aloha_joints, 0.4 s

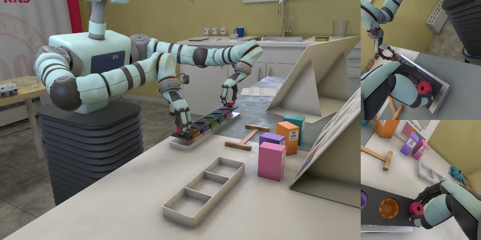R joints 83 51 -55 103 92 -131 140, 608 -178 59, 0 0 -100, 83 -56 0, 25, tips 12 20 104, 20 58 105, 6 58 105. L joints 87 40 -44 56 142 -115 -38, 624 134 58, 0 0 -100, 33 94 0, 25, tips 14 -21 105, 20 -57 106, 5 -59 105. Torso joints 131. Base. Camera 1070 -879 384, -52 78 -33, 84 54 -5
[1.511, 0.703, -0.769, 0.975, 2.481, -2.007, -0.671, 0.31, 0.014, -0.021, 0.105, 0.020, -0.057, 0.106, 0.005, -0.059, 0.105, 1.452, 0.895, -0.960, 1.791, 1.612, -2.282, 2.439, 0.31, 0.012, 0.020, 0.104, 0.020, 0.058, 0.105, 0.006, 0.058, 0.105, 0.131, 0.000, 0.000, 0.000]

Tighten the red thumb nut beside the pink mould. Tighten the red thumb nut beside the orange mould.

[1.363, 0.932, -0.794, 1.500, 1.936, -1.385, 0.059, 0.37, 0.014, -0.019, 0.105, 0.019, -0.061, 0.106, 0.005, -0.062, 0.105, 1.216, 1.003, -0.683, 1.853, 1.434, -1.654, 1.243, 0.37, 0.012, 0.018, 0.104, 0.020, 0.060, 0.105, 0.006, 0.061, 0.105, 0.131, 0.000, 0.000, 0.000]
